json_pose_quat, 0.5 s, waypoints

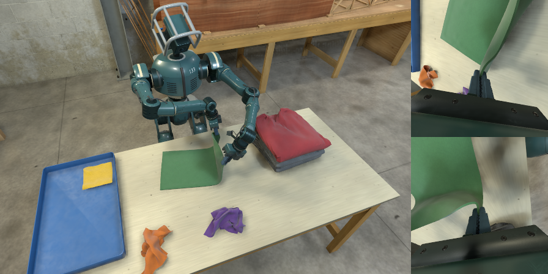R 360 122 956, 7 21 -98, -96 27 -1, 3. L 581 78 954, -11 -47 -87, -1 88 -47, 3. Base. Camera 1317 -288 1938, -67 24 -70, 34 94 0
{"right": {"position": [0.360, 0.122, 0.956], "rotation": [0.089, -0.601, 0.792, 0.062], "gripper": 0.003}, "left": {"position": [0.581, 0.078, 0.954], "rotation": [0.057, -0.008, -0.968, 0.244], "gripper": 0.003}, "base": [0.000, 0.000, 0.000]}

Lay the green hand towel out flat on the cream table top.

{"right": {"position": [0.374, 0.180, 0.882], "rotation": [0.087, -0.606, 0.788, 0.060], "gripper": 0.000}, "left": {"position": [0.595, 0.137, 0.878], "rotation": [0.061, 0.032, -0.973, 0.219], "gripper": 0.000}}
